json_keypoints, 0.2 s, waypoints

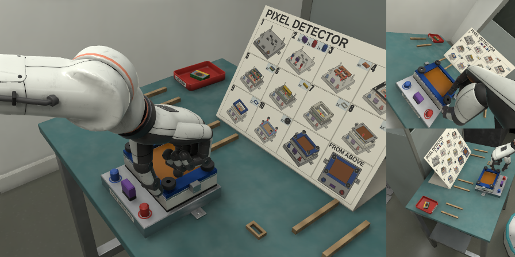R 454 -124 102, 0 -1 -100, 100 5 0, 21, tips 21 37 176, 21 97 178, 9 61 105, -14 57 94, -30 55 85. Base. Camera 68 -517 611, 61 52 -59, 64 -77 -2
{"arm": {"points": [453.6, -122.9, 221.6, 433.1, -125.5, 101.6, 474.3, -123.5, 101.6], "thumb": [20.8, 36.6, 176.3], "index": [21.5, 97.0, 178.5], "middle": [8.6, 61.3, 104.7], "ring": [-13.7, 56.8, 93.7], "little": [-30.4, 55.2, 84.7]}, "base": [0.0, 0.0, 0.000]}

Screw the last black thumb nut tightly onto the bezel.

{"arm": {"points": [452.8, -124.2, 221.0, 433.5, -129.7, 100.9, 473.0, -119.0, 101.1], "thumb": [21.0, 36.3, 176.3], "index": [21.4, 97.3, 178.4], "middle": [8.4, 61.5, 104.7], "ring": [-13.7, 57.3, 92.9], "little": [-30.1, 55.5, 84.0]}, "base": [0.1, 0.1, 0.001]}
